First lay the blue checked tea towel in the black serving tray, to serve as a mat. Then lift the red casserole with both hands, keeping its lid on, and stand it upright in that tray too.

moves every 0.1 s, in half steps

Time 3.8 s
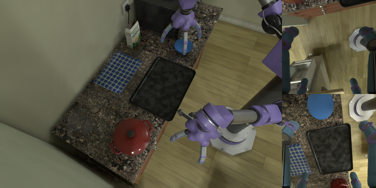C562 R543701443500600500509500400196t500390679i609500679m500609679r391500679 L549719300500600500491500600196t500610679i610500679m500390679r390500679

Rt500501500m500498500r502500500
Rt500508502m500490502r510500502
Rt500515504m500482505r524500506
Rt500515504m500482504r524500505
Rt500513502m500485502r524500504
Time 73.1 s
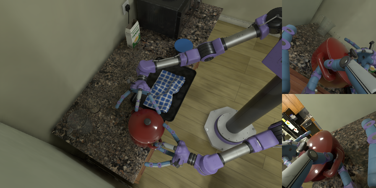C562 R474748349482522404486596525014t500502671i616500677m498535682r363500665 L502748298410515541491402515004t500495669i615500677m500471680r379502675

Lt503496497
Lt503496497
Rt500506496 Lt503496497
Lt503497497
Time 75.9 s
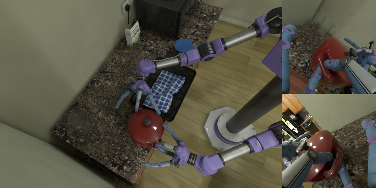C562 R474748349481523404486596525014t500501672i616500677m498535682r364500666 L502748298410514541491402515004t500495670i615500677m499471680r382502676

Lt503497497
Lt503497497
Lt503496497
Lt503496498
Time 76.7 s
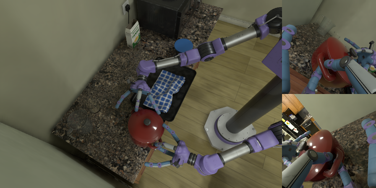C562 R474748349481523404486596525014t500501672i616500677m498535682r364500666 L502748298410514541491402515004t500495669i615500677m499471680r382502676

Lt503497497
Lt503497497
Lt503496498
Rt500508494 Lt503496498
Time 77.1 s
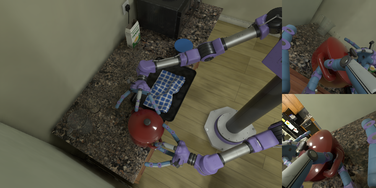C562 R474748349481522404486596525014t500501672i616500677m498535682r364500666 L502748298410515541491402515004t500496669i615500677m499472680r382502676

Lt503496498
Lt503496497
Lt503496497
Lt503497497
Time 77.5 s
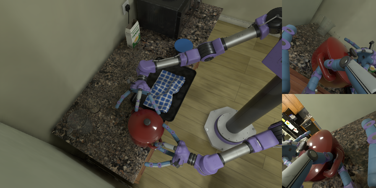C562 R474748349481523404486596525014t500501672i616500677m498535682r364500666 L502748298410514541491402515004t500495669i615500677m499471680r382502676

Lt503497497
R499492498503500497500 L500490500501500498500t503497497
R499490498505502495500 L500488500504500493500t503496498
R497486497507502490500 L498486499507500490500t503496498
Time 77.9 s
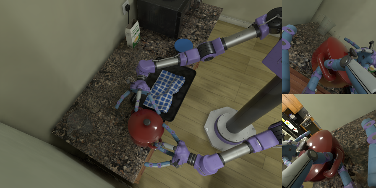C562 R474747349482524405488596526014t500501672i616500677m498535682r364500666 L502748298411516542488402514004t500496669i615500677m499472680r382502676

R498486499510500485500 L498486499508500485500t503496498
R495484497512500482500 L496486499510500483500t503496497
R497484497512500482500m500457475r506500504 L498484499510500483500t503496497
R497486497508502485500 L499480498508500485500t503497497
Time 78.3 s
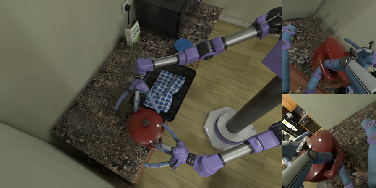C562 R473746348486533407500594533014t500501672i616500677m499535682r365500667 L501747298413524543477403507004t500495669i615500677m499471680r383501677

R497490497507502490500 L499484498506500490500t503497497
R499492498t501508494m499457475r506500504 L500488500503500495500t503497497
Rr507500505 L500492500t503496497
Rt501508494r508500505 Lt503496498
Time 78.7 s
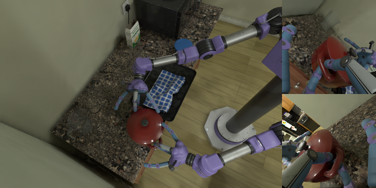C562 R473745348487536408505593535014t500501672i616500677m499535682r365500667 L501746297414527544472404505005t500496669i615500677m499472680r384501677

Rt501508494r507500504 Lt503496498
R502494501502500499500t501508494r505500503 Lt503496497
Rt501508494r508500505 Lt503496497
Rt501508494r508500505 Lt503496497
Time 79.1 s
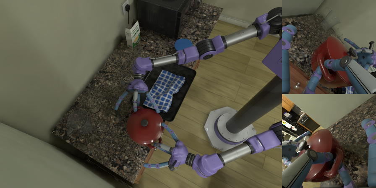C562 R473746348487536408505593535014t500501672i616500677m499535682r367500668 L501746297414527544472404505004t500495669i615500677m499472680r384501677

R500494500t501508494m498457475 Lt503496497
Rt501508494r508501505 Lt503496497
Rt501508494r508501505 Lt503496497
Rt501508494 Lt503496497
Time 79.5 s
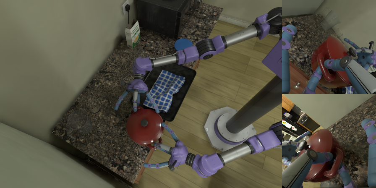C562 R473746348487536408505593535015t500501672i616500677m499535682r368499668 L501746297414527543472404505004t500495669i615500677m499472680r384501677

Rt501508494 Lt503496497
Rt501508494r508501505 Lt503496497
Rt501508494 Lt503496497
Rt501508494 Lt503496497
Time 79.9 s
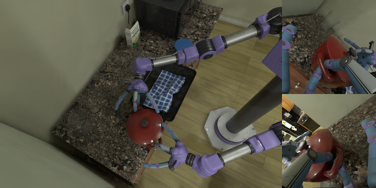C562 R473746348487536408505593535015t500501672i616500677m499535682r368499668 L501746297414527543472404505004t500495669i615500677m499472680r384501677

Rt501508494 Lt503496497
Rt501508494 Lt503496497
Rt501508494 Lt503496497
Rt501508494m497457475 Lt503496497
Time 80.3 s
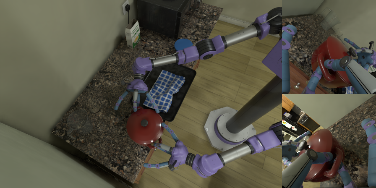C562 R473746348487536408505593535015t500501672i616500677m499535682r368499668 L501746297414527543472404505004t500495669i615500677m499472680r384501677

Rt501508495 Lt503496497
Rt501508495 Lt503496497
Rt501508494 Lt503496497
Rt501509494 Lt503496497
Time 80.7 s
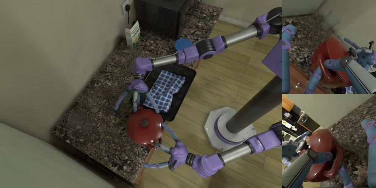C562 R473746348487536408505593535015t500500672i616500677m499534682r368499668 L501746297414527543472404505004t500495669i615500677m499472680r384501677

Rt501509493 Lt503496497
Rt501509494 Lt503496497
Rt501509494 Lt503496497
Rt501509494 Lt504496497
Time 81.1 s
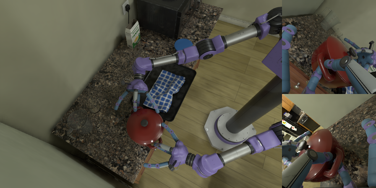C562 R473746348487536408505593535015t500500672i616500677m499534682r368499668 L501746297414527543472404505004t500495669i615500677m499472680r384501677

Rt502509494 Lt504496497
Rt502509493 Lt504496497
Rt502509493 Lt504496497
Rt502509493 Lt504496497
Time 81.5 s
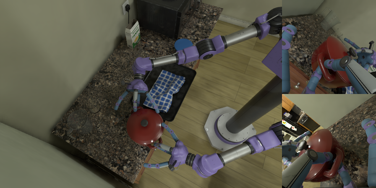C562 R473746348487536408505593535015t500501672i616500677m499535682r368499668 L501746297414527543472404505004t500495669i615500677m499472680r384501677

Rt502509494 Lt504496497
Rt502509494m497457475 Lt504496497
Rt502509494 Lt504496497
Rt502509493 Lt504496497
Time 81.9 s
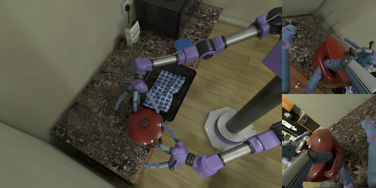C562 R473746348487536408505593535015t500500672i616500677m499534682r368499668 L501746297414527543472404505004t500495669i615500677m499472680r384501677

Rt502509493 Lt504496497
Rt502509493 Lt504496497
Rt502509494 Lt504496497
Rt502509494 Lt504496497
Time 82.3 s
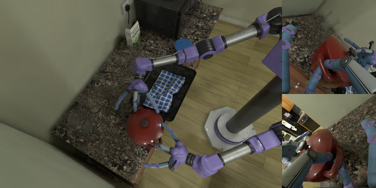C562 R473746348487536408505593535015t500501672i616500677m499535682r368499668 L501746297414527543472404505004t500495669i615500677m499472680r384501677

Rt502509494 Lt504496497
Rt502509493m496457475 Lt504496497
Rt502509493 Lt504496497
Rt502509493 Lt504496497
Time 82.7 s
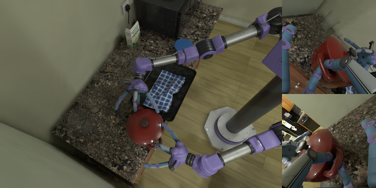C562 R473746348487536408505593535015t500501672i616500677m499535682r368499668 L501746297414527543472404505004t500495669i615500677m499472680r384501677

Rt502509494 Lt503496497
Rt502509494 Lt503496497
Rt502509494 Lt503496497
Rt502509493 Lt503496497
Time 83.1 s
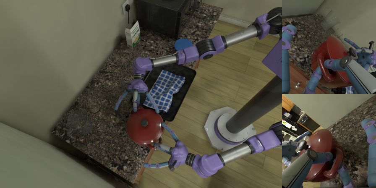C562 R473746348487536408505593535015t500500672i616500677m499534682r368499668 L501746297414527543472404505004t500495669i615500677m499472680r384501677

Rt502509493 Lt503496497
Rt502509493 Lt503496497
Rt502509494 Lt503496497
Rt502509494 Lt503496497
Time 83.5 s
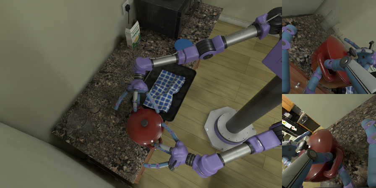C562 R473746348487536408505593536015t500501672i616500677m499535682r368499668 L501746297414527543472404505004t500495669i615500677m499472680r384501677

Rt502509494 Lt503496497m493537477
Rt502509493 Lt503496497
Rt502509493 Lt503496497
Rt502509493 Lt504496497
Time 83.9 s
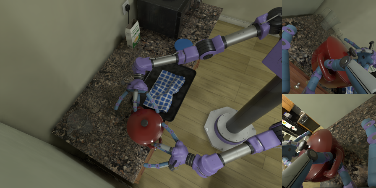C562 R473746348487536408505593536015t500501672i616500677m499534682r368499668 L501746297414527543472404505004t500495669i615500677m499472680r384501677

Rt502509494m496458476 Lt504496497
Rt502509494 Lt504496497
Rt502509494 Lt504496497
Rt502509493 Lt504496497
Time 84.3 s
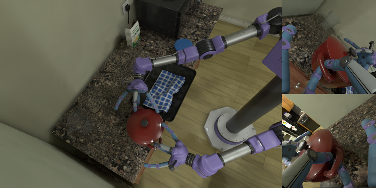C562 R473746348487536408505593536015t500501672i616500677m499535682r368499668 L501746297414527543472404505004t500495669i615500677m499472680r384501677

Rt502509493 Lt504496497
Rt502509493 Lt504496497
Rt502509494 Lt504496497
Rt502509494 Lt504496497
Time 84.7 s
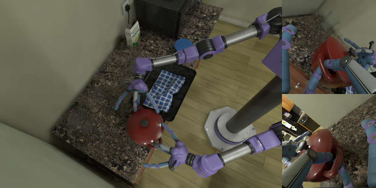C562 R473746348487536408505593536015t500501672i616500677m499535682r368499668 L501746297414527543472404505004t500495669i615500677m499472680r384501677

Rt502509494 Lt504496497
Rt502509493 Lt504496497
Rt502509493 Lt504496497
Rt502509493 Lt504496497
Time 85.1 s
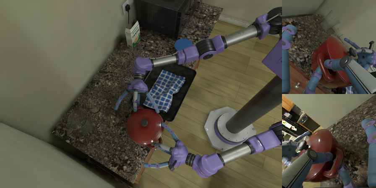C562 R473746348487536408505593536015t500501672i616500677m499535682r368499668 L501746297414527543472404505004t500495669i615500677m499472680r384501677

Rt502509493 Lt504496497
Rt502509494 Lt504496497
Rt502509494 Lt504496497
R502492499t502509494 L502490501t504496497
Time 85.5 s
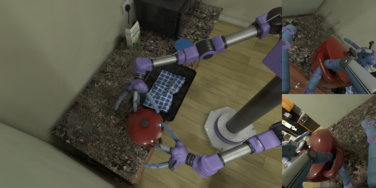C562 R473746348487536408505593536015t500501672i616500677m499535682r368499668 L501746297414527543472404505004t500495669i615500677m499472680r384501677

R502486499t502509493 L502484501t504496497
R502478501t502509493 L503476503t504496497
R504468507t502509493 L504468507t504496497
R511464516501502502500t503509494 L506464515502504501500t503496497
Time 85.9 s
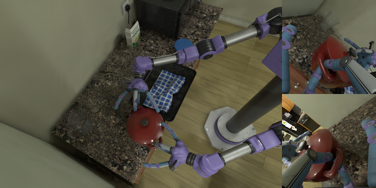C562 R473743348487536408505593536015t500501672i616500677m499535682r368499668 L501743298414527543472404505004t500495669i615500677m499472680r384501677

R521466531500504500500t503509494 L511466526502510501500t504496497
R534474549500506500500t503509494 L517470539502514501500t503496497
R545484564500508500500t503510493r508501505 L522480550502518501500t503496497
R552488573500508500500t502510493 L524488558502520501500t503496497
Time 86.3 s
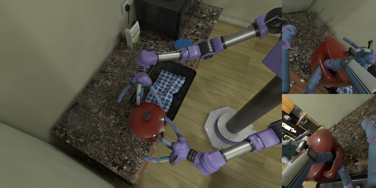C562 R479738358483536408507593535015t500500672i616500677m498534682r368499669 L504738305418527551473404507005t500495669i615500677m499472680r384501677

R554490574500508500500t502510493r508501505 L525492561502522501500t503496497
R554490574500508500500t502509493r508501505 L525492561502522501500t503496497
R556492574500506500500t502509493r508501505 L525492561502522501500t503496497
R556492574500506500500t502509493 L525492561502522501500t503496497
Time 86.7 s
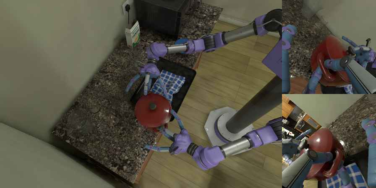C562 R490738373476535410510593534015t500501672i616500677m498535682r371499671 L509738318426526562474404510005t500496670i615500677m499472680r384501677

R554492574500506500500t502509493 L526492563502522501500t503496497
R553492572500506500500t502509493 L524492562502522501500t503496497
R552492568500506500500t502509494 L523494560502522501500t503496497
R551494565500506500500t502509493m498458476 L522494558504522499500t503496497
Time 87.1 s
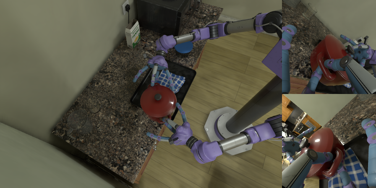C562 R500738388470535411512594533014t500501672i616500677m497535682r374499672 L514738331435525572477404513005t500496670i615500677m499472680r384500677

R547496557500504500500t502509494 L521496552502518499500t503496497
R541502551500504500500t502509494 L517502545502516501500t503496497
R532508539500504500500t502509494 L515510537502514501500t503495497
R522516527t502509493 L510518528502510499500t504495497
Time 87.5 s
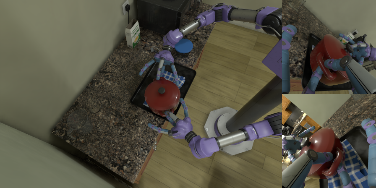C562 R508740399466534413514594532014t500501672i616500677m498535682r376500674 L518740341444525579479403515005t500496670i615500677m499472680r384500677

R515522517t502509493r502500501 L507522517502506499500t504495496
R508526508t502509493 L505526509t503495496
R504524501t502509494 L503524503t504495496
R502522499t502509494r502500501 L502524501502502499500t504495496
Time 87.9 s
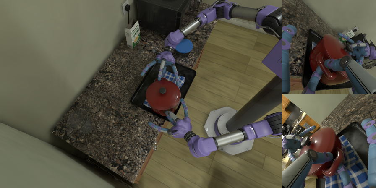C562 R510746401466534413514594532014t500501672i616500677m498535682r377500674 L518746343445525580479403515005t500496670i615500677m499472680r384500677

R499520498t502509494 L502520499t504495496
R500516500t502509493 L502516501t504495497
R502512499t502509493 L502514501t504495497m494536478
R502512499t502510493 L502516501t504494496
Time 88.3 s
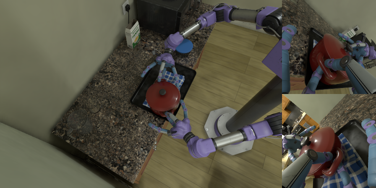C562 R510750401466534412513594531015t500500673i616500677m498534682r378500675 L518750343446524580480403515005t500497671i615500677m499473680r384500677

R499512498t502511492 L501516502t504493495
R499512498t502512491m497461477 L501518502t504492494m494534479
R499512498t502513491m497462478r502500501 Lt504492494
Rt502514490m497463479 L503516503t504492494m494532480
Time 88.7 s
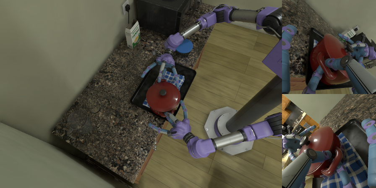C562 R511751401466534412513594531015t500496675i616500677m498531681r378500675 L518750343446524580480403515005t500498671i615500677m498474680r384500677

Rt502515489m497464479 L503516503t504491493
Rt502516489m497465480 Lt504490493
Rt502516488 Lt504490493
R499508498501500498500t502517488 Lt504490493
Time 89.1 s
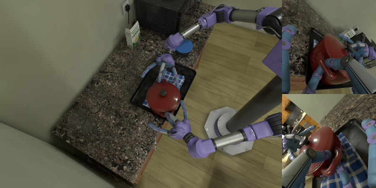C562 R511751401466534412513594531015t500496675i616500677m498530681r378500675 L518750343446524580480403515005t500499671i615500677m498475680r384500677

Rt502517488 Lt504490493m494531481
Rt502517488m497466480 Lt504490493
Rt502517488 Lt504490493
Rt502517488m497466481 Lt504490493
